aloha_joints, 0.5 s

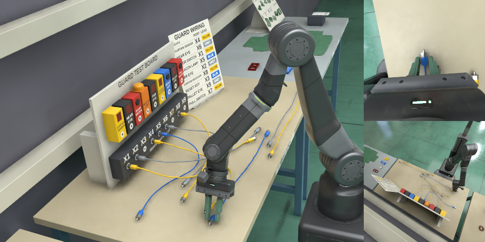R joints -32 30 104 31 37 -79, 409 236 17, 1 37 -93, 100 -4 0, 22. Torso joints 380. Base. Camera -36 1201 914, 42 -78 -46, -90 -42 -10
[-0.566, 0.530, 1.816, 0.536, 0.641, -1.375, 0.20, 0.380, 0.000, 0.000, 0.000]

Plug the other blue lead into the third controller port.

[-0.568, 0.496, 1.812, 0.508, 0.668, -1.323, 0.00, 0.380, 0.000, 0.000, 0.000]
